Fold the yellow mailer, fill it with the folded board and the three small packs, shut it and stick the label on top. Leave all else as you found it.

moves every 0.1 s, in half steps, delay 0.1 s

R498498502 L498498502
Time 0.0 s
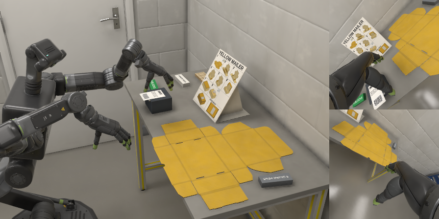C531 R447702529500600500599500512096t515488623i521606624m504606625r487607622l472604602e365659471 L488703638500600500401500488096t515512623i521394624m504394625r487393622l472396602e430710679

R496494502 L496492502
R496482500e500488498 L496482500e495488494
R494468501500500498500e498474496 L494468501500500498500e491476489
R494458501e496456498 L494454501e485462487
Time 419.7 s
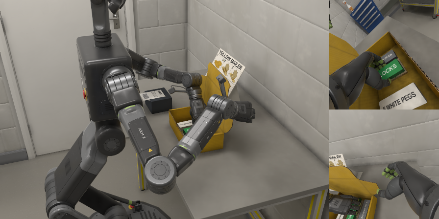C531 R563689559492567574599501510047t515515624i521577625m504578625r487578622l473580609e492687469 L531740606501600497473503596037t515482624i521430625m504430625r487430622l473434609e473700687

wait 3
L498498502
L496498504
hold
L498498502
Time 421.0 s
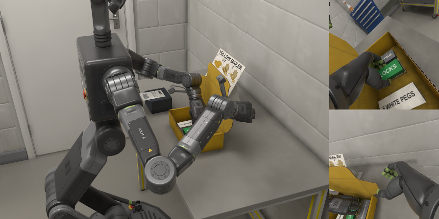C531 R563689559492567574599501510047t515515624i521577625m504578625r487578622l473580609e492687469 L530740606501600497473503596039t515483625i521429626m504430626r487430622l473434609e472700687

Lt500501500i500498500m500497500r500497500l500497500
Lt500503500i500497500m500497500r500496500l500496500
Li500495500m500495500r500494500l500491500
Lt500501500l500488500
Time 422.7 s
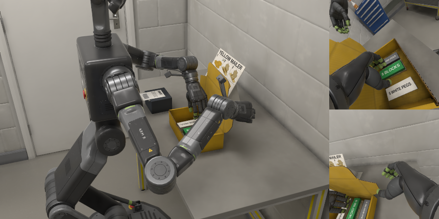C531 R563689559492567574599501510047t515515624i521577625m504578625r487578622l473580609e492687469 L527721616500600498465502594047t515484625i521422626m504422626r487422622l473419609e471693695

L470468581493468513500
L468474587493468513500
L468478589493468513500
L468478589493466515500
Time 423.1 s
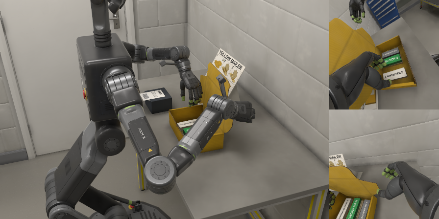C531 R563689559492567574599501510047t515515624i521577625m504578625r487578622l473580609e492687469 L520715632493599493446503584047t515484625i521422626m504422626r487422622l473419609e459688706

L470480585493468515500
L473480577491468513500
L480482566491468511500
L487480557489468511500
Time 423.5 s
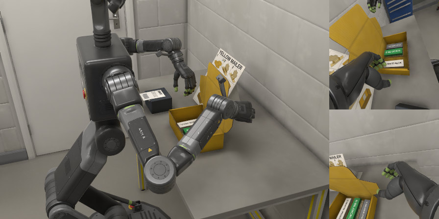C531 R563688559492567574599501510047t515515624i521577625m504578625r487578622l473580609e492687469 L514711648487598484428502569047t515484625i521422626m504422626r487422622l473419609e443681715

L493478551487468509500
L499478550483468510500
L503478550483470508500
L507480550483470508500
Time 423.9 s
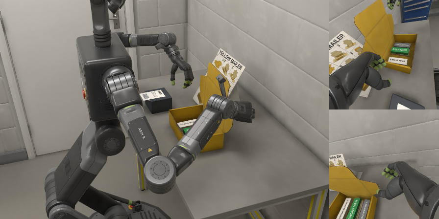C531 R563688559492567574599501510047t515515624i521577625m504578625r487578622l473580609e492687469 L513707658486595472414502551047t515484625i521422626m504422626r487422622l473419609e432675719

L511482547482468506500
L514480545483468508500
L516478541483468508500
L520478536483470508500
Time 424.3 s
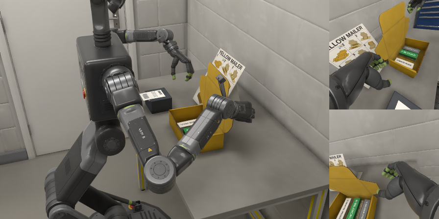C531 R563688560492567574599501510047t515515624i521577625m504578625r487578622l473580609e492687469 L515703667489590458405503531047t515484625i521422626m504422626r487422622l473419609e425670720

L519480532482470506500
L523480526482468506500e488482503
L522482520484468505500
L521480512484470504500
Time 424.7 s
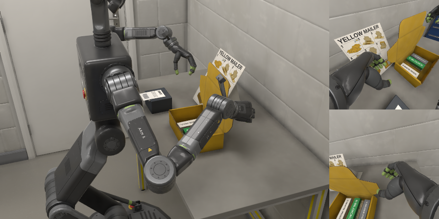C531 R563688560492567574599501510047t515515624i521577625m504578625r487578622l473580609e492687469 L519699672496583445400501510047t515484625i521422626m504422626r487422622l473419609e422667721

L521480508484468500500
L522478502484466498500
L524478496486466497500
L527480491486468497500
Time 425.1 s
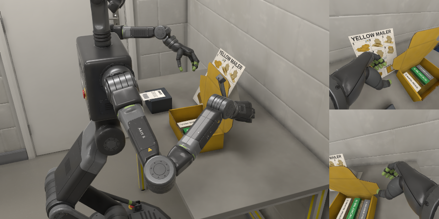C531 R563688560492567574599501510047t515515624i521577625m504578625r487578622l473580609e492687469 L524695673509577437401501487047t515484625i521422626m504422626r487422622l473419609e420664721

L529482487486468497500
L527482483486470497500
L524482480488472497500
L520484482490478497500
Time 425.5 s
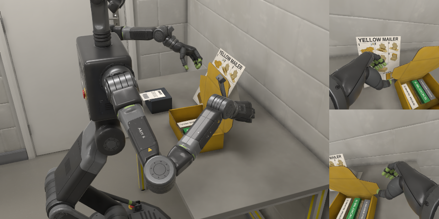C531 R563688560492567574599501510047t515515624i521577625m504578625r487578622l473580609e492687469 L530691670524570433406500466047t515484625i521422626m504422626r487422622l473419609e421665721

L515490489492484499500
L509494493496490498500
hold
hold
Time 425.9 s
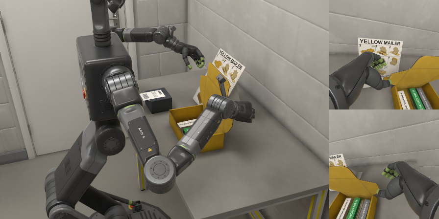C531 R563688559492567574599501510047t515515624i521577625m504578625r487578622l473580609e492687469 L533690668532567433410500457047t515484625i521422626m504422626r487422622l473419609e423668721

hold
hold
hold
L500500498
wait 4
L502500502
R504498502 L504500502 B498500500
